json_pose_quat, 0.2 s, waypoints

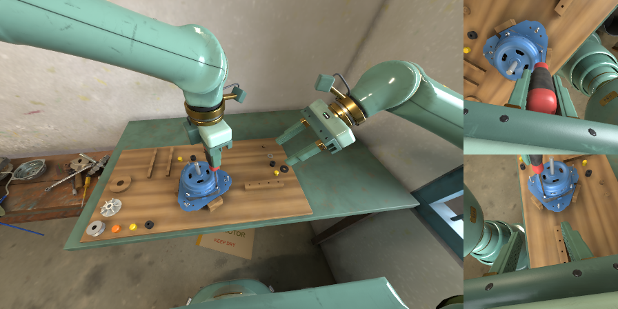R 401 -167 247, -1 71 -71, 100 1 -1, 58. L 412 11 230, 2 0 -100, -91 -40 -2, 29. Base. Camera 163 -9 521, 65 -7 -75, -11 -99 0
{"right": {"position": [0.401, -0.167, 0.247], "rotation": [0.275, -0.650, -0.655, -0.268], "gripper": 0.058}, "left": {"position": [0.412, 0.011, 0.230], "rotation": [0.005, -0.838, 0.546, -0.006], "gripper": 0.029}, "base": [0.000, 0.000, 0.000]}

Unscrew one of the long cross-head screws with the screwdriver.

{"right": {"rotation": [0.274, -0.651, -0.655, -0.268]}, "left": {"position": [0.412, 0.010, 0.229], "rotation": [0.001, -0.946, 0.323, -0.002], "gripper": 0.000}}
